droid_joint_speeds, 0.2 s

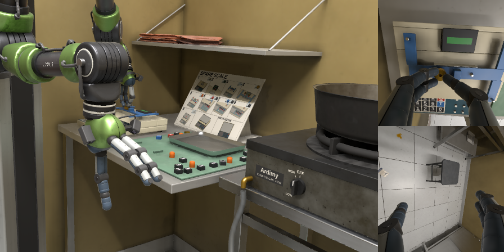R joints 35 -22 118 0 -100 0, 335 -398 148, 48 -34 -81, 66 -47 59, 126, tips 0 -75 146, 12 74 147, -12 74 147. L joints 97 32 48 24 -111 38, 61 726 110, 0 1 -100, 69 -73 -1, 7, tips 0 12 144, 12 -13 146, -12 -12 146. Torso joints 844. Base. Camera 498 -1076 423, -8 97 -21, 99 9 5

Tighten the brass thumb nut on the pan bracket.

[0.02, 0.01, -0.01, 0.00, 0.00, -0.02, 0.00, 0.000, 0.000, 0.000, 0.000, 0.000, 0.000, 0.000, 0.000, 0.000, -0.01, -0.06, 0.17, -0.04, -0.11, -0.01, 0.86, 0.000, 0.027, 0.002, 0.000, -0.028, 0.001, 0.000, -0.022, 0.002, 0.000, 0.000, 0.000, 0.00]
